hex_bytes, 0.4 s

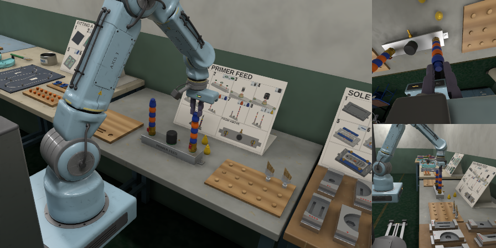R 61 464 965, 0 100 0, 84 0 -55, 17. Base. Camera 662, 3 47 88, 100 -7 0

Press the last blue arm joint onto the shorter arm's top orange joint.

7F9808843800800800E31800800800
